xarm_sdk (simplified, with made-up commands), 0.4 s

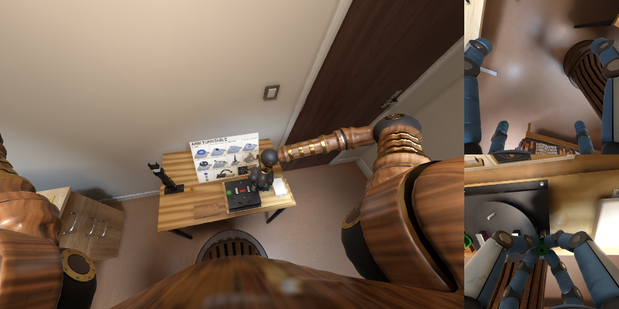R 429 -203 119, -7 8 -99, -73 -68 0, 19, tips 0 -19 178, 20 0 178, 0 20 178, -19 0 179. L 0 674 421, 0 -1 -100, 95 -32 1, 195, tips 0 110 179, 110 0 179, 0 -110 179, -110 0 179. Base. Camera 105 -8 988, 54 -7 -84, -13 -99 0
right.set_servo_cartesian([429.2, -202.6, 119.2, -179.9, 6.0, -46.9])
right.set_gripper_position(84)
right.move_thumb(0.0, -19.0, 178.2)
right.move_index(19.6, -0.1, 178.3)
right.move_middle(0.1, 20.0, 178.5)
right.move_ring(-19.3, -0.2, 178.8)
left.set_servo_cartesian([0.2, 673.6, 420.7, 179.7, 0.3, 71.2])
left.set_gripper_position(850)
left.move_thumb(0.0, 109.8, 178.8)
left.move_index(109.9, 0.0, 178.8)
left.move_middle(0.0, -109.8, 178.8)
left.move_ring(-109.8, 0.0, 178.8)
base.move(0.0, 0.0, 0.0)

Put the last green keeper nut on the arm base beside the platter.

right.set_servo_cartesian([429.9, -202.0, 116.7, -179.9, 6.0, -47.0])
right.set_gripper_position(18)
right.move_thumb(0.0, -11.6, 173.8)
right.move_index(8.4, -0.2, 172.1)
right.move_middle(0.3, 7.9, 172.4)
right.move_ring(-8.0, 0.9, 173.4)
left.set_servo_cartesian([0.1, 673.7, 420.5, 179.7, 0.3, 71.2])
